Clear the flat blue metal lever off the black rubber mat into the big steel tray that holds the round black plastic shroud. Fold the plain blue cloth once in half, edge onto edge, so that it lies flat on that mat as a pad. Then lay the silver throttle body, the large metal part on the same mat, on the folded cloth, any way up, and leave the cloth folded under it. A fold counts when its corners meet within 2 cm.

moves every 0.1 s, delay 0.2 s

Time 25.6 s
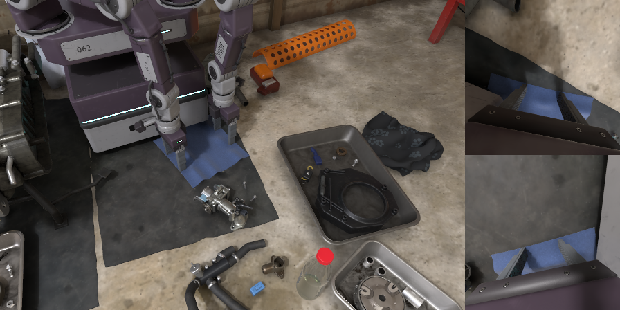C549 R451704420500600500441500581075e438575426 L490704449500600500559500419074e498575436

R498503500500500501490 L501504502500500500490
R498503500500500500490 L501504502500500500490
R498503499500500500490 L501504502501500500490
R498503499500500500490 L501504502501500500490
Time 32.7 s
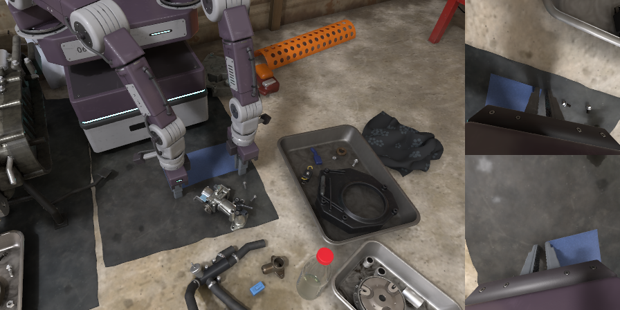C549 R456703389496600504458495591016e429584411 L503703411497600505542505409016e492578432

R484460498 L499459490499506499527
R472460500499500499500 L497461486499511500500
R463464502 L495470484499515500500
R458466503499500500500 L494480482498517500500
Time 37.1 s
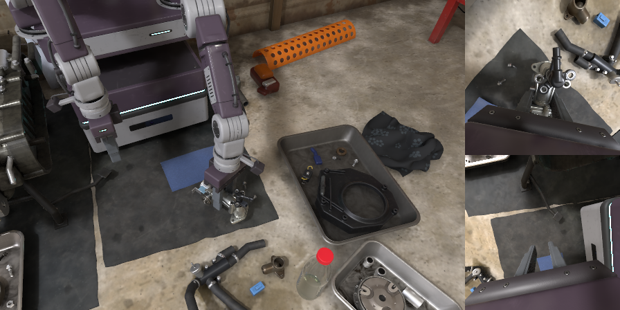C549 R420662390500600501458499591030e406536411 L491692373493599492437489423037e480587427

L493499517500487498500
L490498523500484498500
L489498526501483498500
L489498527501482499500
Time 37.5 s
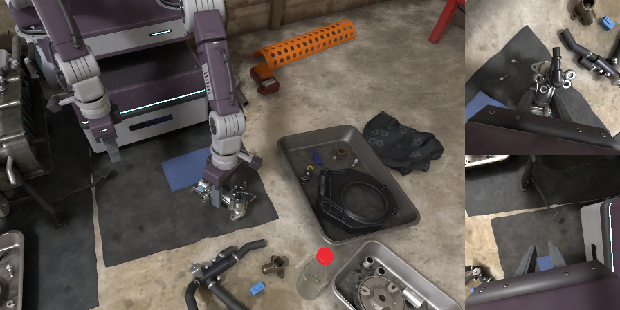C549 R420662390500600501458499591030e406536410 L489692378496599491446490416037e479578426

L488498526501482499500
L488498526500482500500
L488499526500482500500
L489499526500482500500
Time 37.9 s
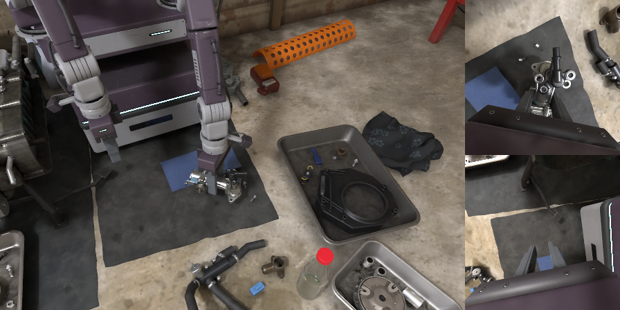C549 R420662390500600501458499591030e406536410 L484692389500600490471491405037e476569427

L488499526500482501500
L488499526500482502500
L488499526500482502500
L488499526501482502500
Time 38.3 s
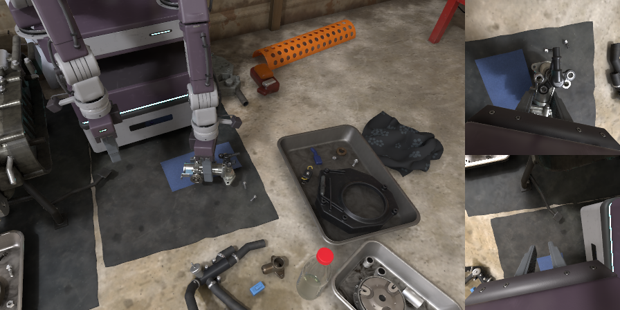C549 R420662390500600501458499591030e406536410 L479692400502599489498489401037e473564427

L488500526501483502500
L489504525500484501500
L490509523500485501500
L494515514500490501500
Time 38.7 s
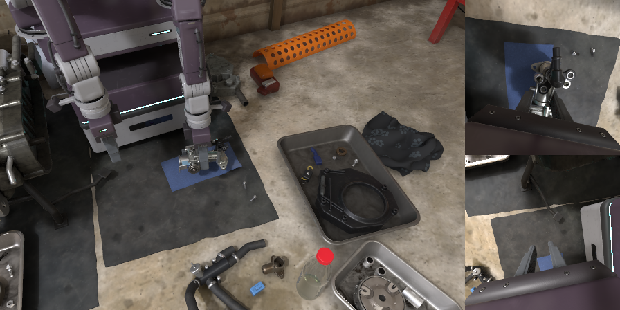C549 R420662390500600501458499591030e406536410 L474692411503599490524489403037e470562427

L497520505
L499518501
L500511500
L501504500500500499500
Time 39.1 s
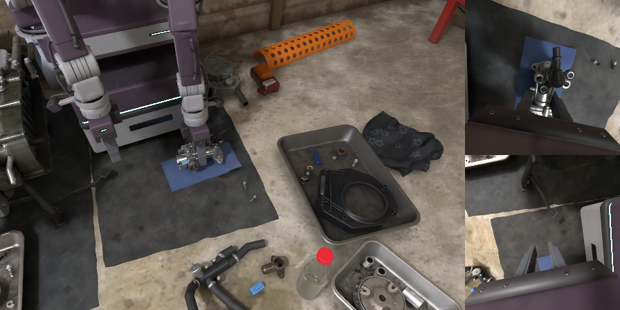C549 R420662390500600501458499591030e406536410 L472699416503599490535490407037e469570425

L500503500500500499533
hold
L500501500
hold
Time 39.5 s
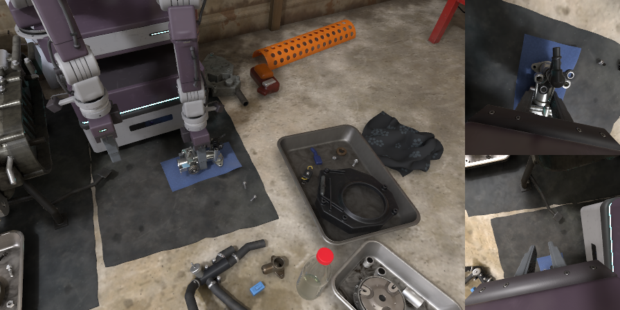C549 R420662390500600501458499591030e406536410 L472701416504599490535489407037e469571425

hold
hold
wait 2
L500491501
L499480502
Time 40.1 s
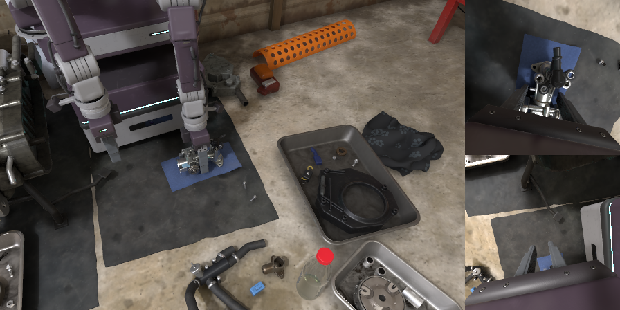C549 R420662390500600501458499591030e406536410 L472702416504599490535489407070e469571425

L499470503500500501500
L498464504
L499461504
L501460504
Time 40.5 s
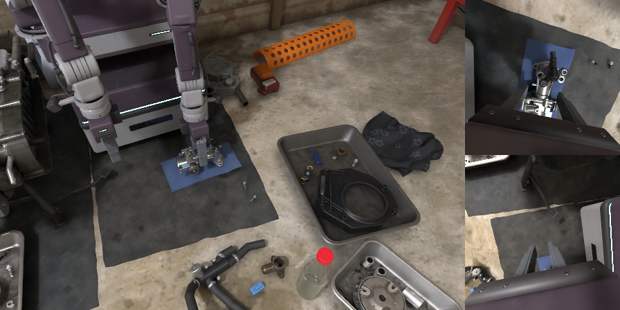C549 R420662390500600501458499591030e406536410 L471690417503599490535489407070e469559428

L508461504
L515463503
L518470503
L516479502
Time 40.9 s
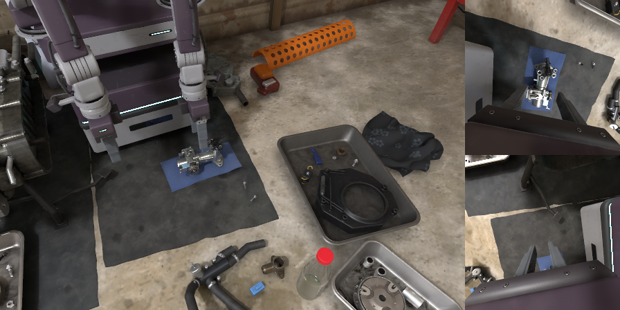C549 R420662390500600501458499591030e406536410 L474673418503599490535489407070e470543435

L510490502
hold
hold
hold
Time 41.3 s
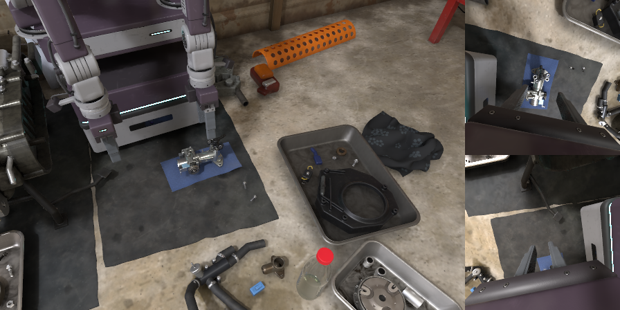C549 R420662390500600501458499591030e406536410 L479666419503599490535490407070e473538440

hold
hold
hold
hold
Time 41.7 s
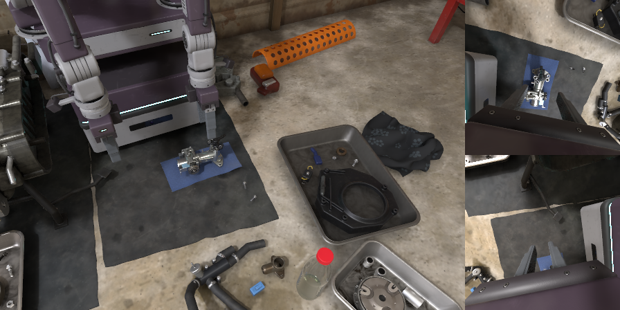C549 R420662390500600501458499591030e406536410 L479667419503599490535490407070e473538440

hold
hold
hold
hold
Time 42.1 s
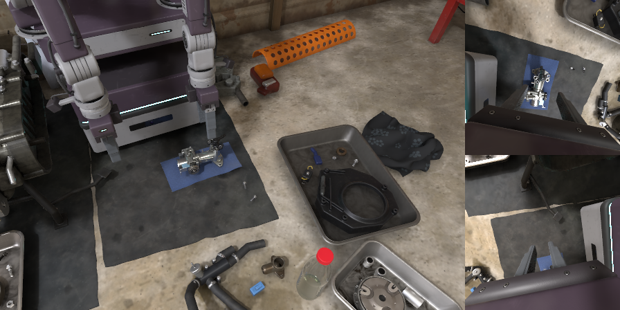C549 R420662390500600501458499591030e406536410 L479667419503599490535490407070e473538440

done
